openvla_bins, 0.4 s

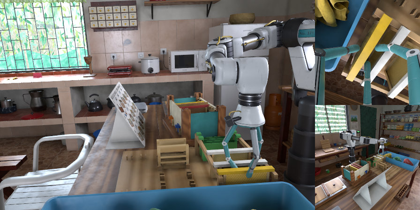R 263 192 703, 4 96 26, -4 -26 96, 39, tips 0 -26 199, 22 13 200, -22 13 200. Base. Camera 496, -4 -96 -26

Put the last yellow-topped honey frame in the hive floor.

128 128 128 128 128 128 8 128 150 125 116 118 126 141 117 125 128 128 128
